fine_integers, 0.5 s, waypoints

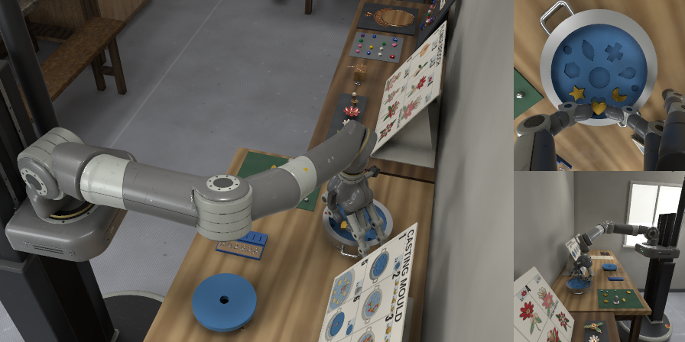R 658 245 43, 2 -2 -100, 75 -66 3, 18, tips 0 -23 158, 30 110 168, 0 19 160, -30 110 168. Camera 658 -706 1122, -17 70 -69, 97 23 -1
65804,24522,4262,28312,12911,183,1794,0,-2261,15782,3034,11025,16789,0,1863,16004,-3034,11028,16807

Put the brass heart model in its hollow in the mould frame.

65765,24641,3075,28316,12889,191,306,0,-2122,15693,3034,11089,16722,0,1535,15894,-3034,11091,16741
